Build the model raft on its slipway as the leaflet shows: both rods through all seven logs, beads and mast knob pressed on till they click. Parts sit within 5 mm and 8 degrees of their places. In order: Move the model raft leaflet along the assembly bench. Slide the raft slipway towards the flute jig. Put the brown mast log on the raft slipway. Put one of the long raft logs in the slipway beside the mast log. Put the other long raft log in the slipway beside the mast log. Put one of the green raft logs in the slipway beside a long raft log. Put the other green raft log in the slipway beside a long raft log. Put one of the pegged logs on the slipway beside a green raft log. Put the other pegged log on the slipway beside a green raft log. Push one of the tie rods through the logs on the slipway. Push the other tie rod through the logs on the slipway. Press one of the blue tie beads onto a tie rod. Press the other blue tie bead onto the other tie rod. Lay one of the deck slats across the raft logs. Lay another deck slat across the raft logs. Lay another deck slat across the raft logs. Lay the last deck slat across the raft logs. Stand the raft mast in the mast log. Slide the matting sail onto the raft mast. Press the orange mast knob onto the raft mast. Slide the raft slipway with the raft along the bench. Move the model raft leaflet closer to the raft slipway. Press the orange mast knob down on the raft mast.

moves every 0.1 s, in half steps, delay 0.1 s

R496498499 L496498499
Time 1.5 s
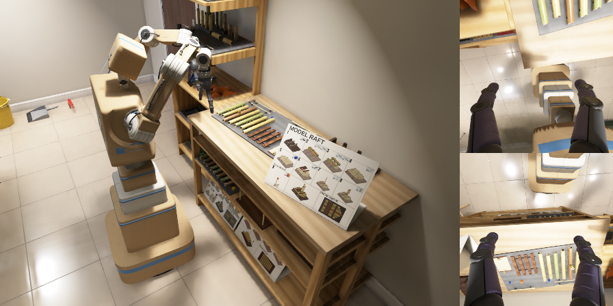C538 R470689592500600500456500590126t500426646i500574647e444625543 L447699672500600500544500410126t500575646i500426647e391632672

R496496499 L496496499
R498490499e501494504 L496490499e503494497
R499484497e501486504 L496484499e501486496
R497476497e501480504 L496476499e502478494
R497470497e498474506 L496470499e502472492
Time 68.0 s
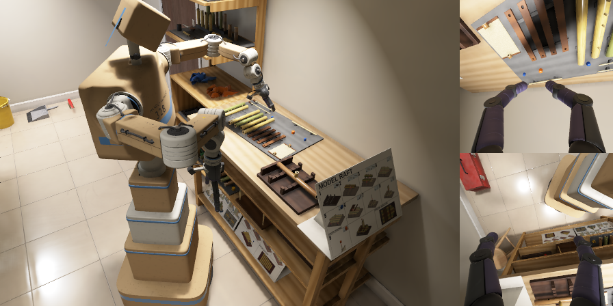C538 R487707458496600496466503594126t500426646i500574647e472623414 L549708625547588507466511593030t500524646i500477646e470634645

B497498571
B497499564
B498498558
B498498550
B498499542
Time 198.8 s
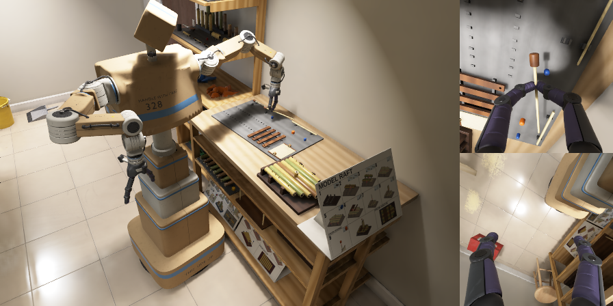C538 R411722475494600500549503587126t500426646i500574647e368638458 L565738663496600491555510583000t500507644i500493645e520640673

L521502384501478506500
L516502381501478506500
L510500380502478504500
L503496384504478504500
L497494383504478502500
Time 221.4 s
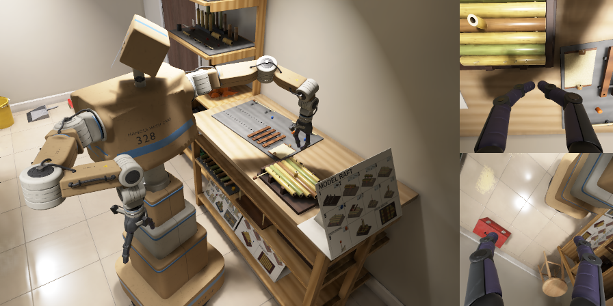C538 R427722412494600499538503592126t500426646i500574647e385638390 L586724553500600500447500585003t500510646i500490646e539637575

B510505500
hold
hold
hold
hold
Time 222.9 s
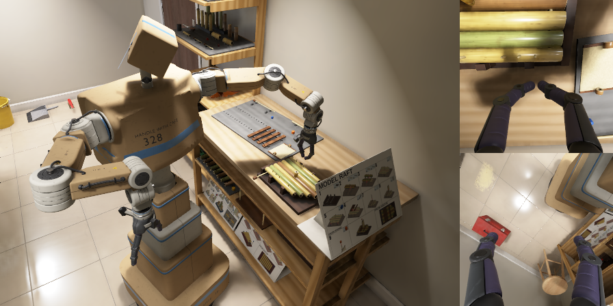C538 R432722410494600499538503592126t500426646i500574647e391638388 L591739551499600500447499585003t500510646i500490646e546646571

hold
L496498501500500498500
hold
hold
hold
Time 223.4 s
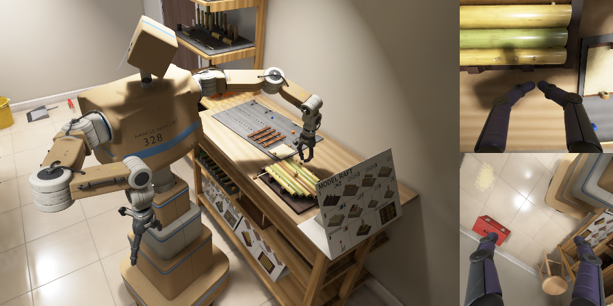C538 R432722410494600499538503592126t500426646i500574647e391638388 L591742551500600500447500585003t500510646i500490646e545649571

hold
L496494499
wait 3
L496478499
L496460499
L493450496
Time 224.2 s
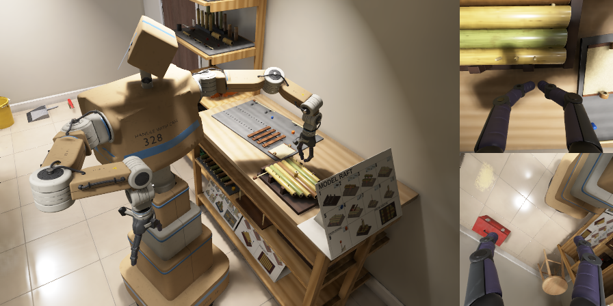C538 R432722410494600499538503592126t500426646i500574647e391638388 L591740551500600500447500585003t500510646i500490646e545648572

L484452490
L468468478
L456486466
L458496468
L465498474
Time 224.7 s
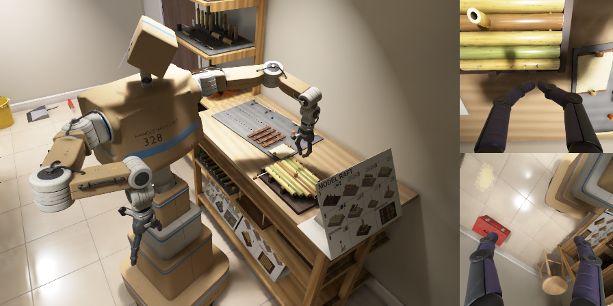C538 R432722410494600499538503592126t500426646i500574647e391638388 L586732547501600500447500585003t500510646i500490646e545643576

L480498487
L493496496
hold
hold
L492496492500514502500
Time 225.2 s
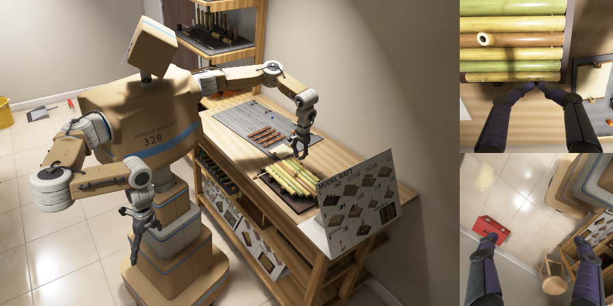C538 R432722410494600499538503592126t500426646i500574647e391638388 L582732543500600500447500585003t500510646i500490646e544643577

L488492481499530504500
L484490470499544506500
L480488463498554508500
L478488460498560508500
L477486458498562508500e505484452
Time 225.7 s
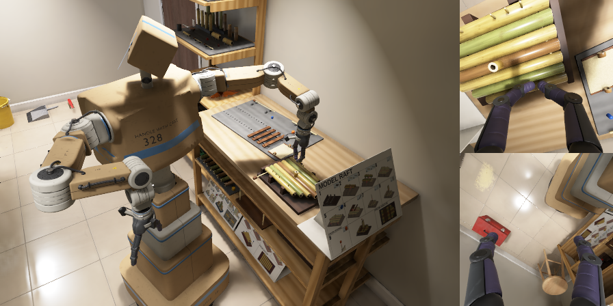C538 R432722410494600499538503592126t500426646i500574647e391638388 L578731536495600500480499598003t500510646i500490646e545642572

L477486456498564508500
L477486456500564508500
L477488458502562509500
L477488456505564507500
L477488456505564507500
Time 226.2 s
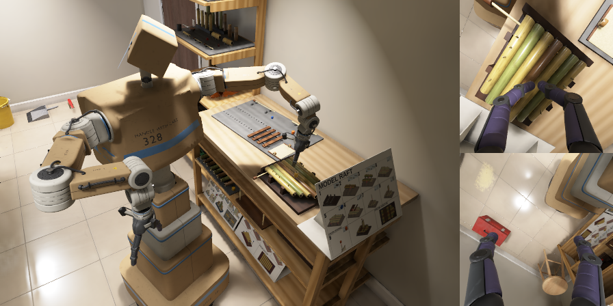C538 R432722410494600499538503592126t500426646i500574647e391638388 L572728524489599507544499590003t500510646i500490646e545638555

L477486458505564507500
L476486460505560507500
L478488462505554505500
L482492471503542503500
L486494480502532502500
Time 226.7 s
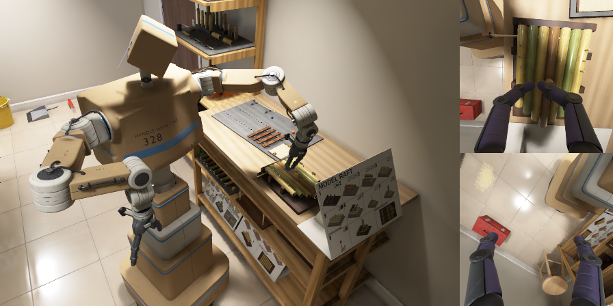C538 R431722410494600499538503592126t500426646i500574647e391638388 L567725513489598517583499556003t500510646i500490646e542635540

L492496492502516502500
hold
L497498503500500500500
hold
hold
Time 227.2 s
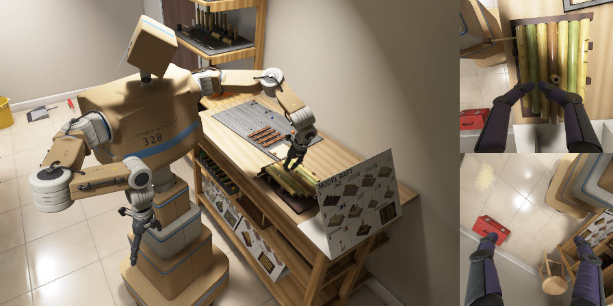C538 R431722410494600499538503592126t500426646i500574647e391638388 L566725512490598518587500549003t500510646i500490646e541635538

B505502500
B513505501
B520509501
B527512501
B533515501
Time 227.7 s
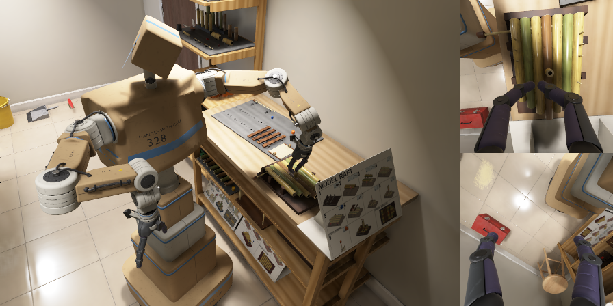C538 R438722407494600500538503592126t500426646i500574647e396638386 L573725510490598518587500550003t500510646i500490646e546635536

B537516502
B538516502
B538516502
B533515501
B528513501
